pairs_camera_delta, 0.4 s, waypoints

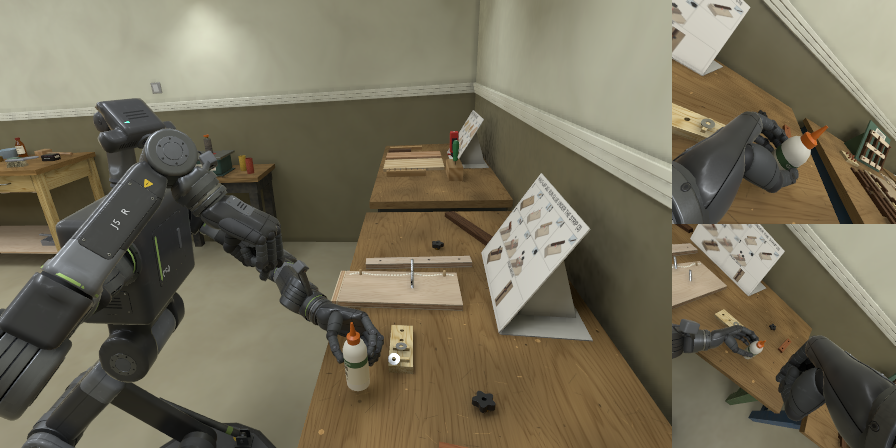R -117 80 656, 7 93 37, 100 -5 -7, 0, tips 21 44 80, 17 48 124, 6 44 75, -10 40 66, -22 39 60. L 37 241 764, 10 55 -83, -99 14 -2, 38, tips 14 -19 124, 21 -73 126, 5 -73 125, -13 -71 121, -28 -69 109. Base. Camera 1466, -7 -93 -37

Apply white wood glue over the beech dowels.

R: position x=+0 y=+0 z=+0 rotation rx=+0.0 ry=+0.0 rz=-0.1 thumb thumb_x=+1 thumb_y=+0 thumb_z=+0 index index_x=+0 index_y=-1 index_z=+0 middle middle_x=+0 middle_y=+0 middle_z=+0 ring ring_x=+0 ring_y=+0 ring_z=+0 little little_x=+0 little_y=+0 little_z=+0 | L: position x=+0 y=+30 z=-6 rotation rx=-4.8 ry=-0.8 rz=+1.6 grip=-15 thumb thumb_x=+0 thumb_y=-18 thumb_z=-4 index index_x=+0 index_y=+9 index_z=-2 middle middle_x=+0 middle_y=+7 middle_z=-2 ring ring_x=+0 ring_y=+2 ring_z=-1 little little_x=+0 little_y=+0 little_z=+0 | base forward=+0 left=+0 turn_left=+0.0
